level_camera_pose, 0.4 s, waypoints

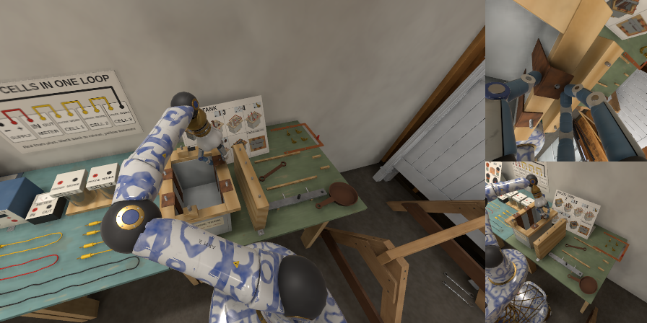R -76 535 507, 32 94 13, 89 -35 28, 24, tips 0 -48 146, 4 3 148, -7 4 147. Base. Camera 772, 0 74 67, 100 0 0
R481634377532594513589465528024t500500500i500500500m500500500 B500500500

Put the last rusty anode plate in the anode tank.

R481637377532594513590465528027t500515498i481487485m519490487
